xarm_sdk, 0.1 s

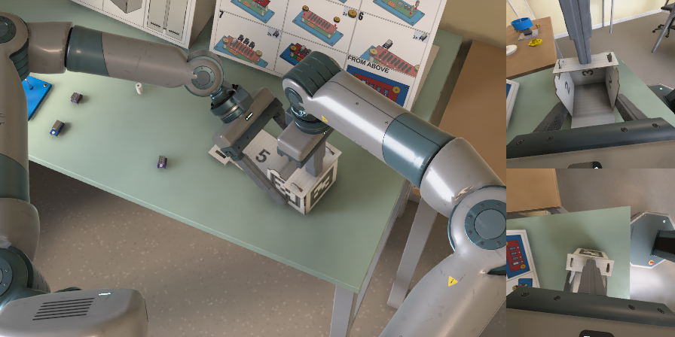R 559 64 105, 1 -1 -100, -100 1 -1, 0. L 561 101 17, -1 -79 -62, -100 0 1, 93. Base. Camera 53 -283 1284, 33 32 -89, 62 -79 -5
right.set_servo_cartesian([558.6, 63.8, 104.8, -179.4, -0.7, -90.6])
right.set_gripper_position(0)
left.set_servo_cartesian([560.5, 100.9, 17.3, 179.2, -52.0, -89.4])
left.set_gripper_position(616)
base.move(0.0, 0.0, 0.0)

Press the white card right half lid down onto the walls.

right.set_servo_cartesian([558.8, 61.2, 103.8, -179.5, -0.9, -90.6])
right.set_gripper_position(2)
left.set_servo_cartesian([560.7, 100.4, 16.5, 178.8, -51.9, -89.2])
left.set_gripper_position(614)
base.move(0.0, 0.1, 0.0)
